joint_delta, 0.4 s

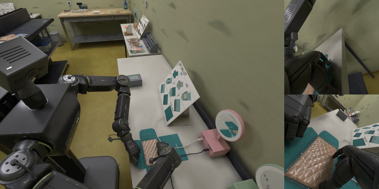R joints 81 30 -97 76 118 -54 -57, 539 -57 21, -5 0 -100, -1 100 0, 48, tips 12 -2 104, 13 81 104, 5 37 63, -8 34 56, -18 33 50. L joints 71 29 -103 120 21 -43 60, 398 -75 8, 13 -22 -97, -51 82 -25, 32, tips 13 -9 91, 13 -70 92, 5 -36 63, -8 -34 55, -18 -33 50. Torso joints 696. Base. Camera 429 -381 759, 5 74 -67, 100 -6 0

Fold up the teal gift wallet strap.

R487499506490509501482483t500511500i499500500m500499500r500500500l500500501 L606427445448716467440499t499499500m500500500r500500500l500499500 T499 B500500500
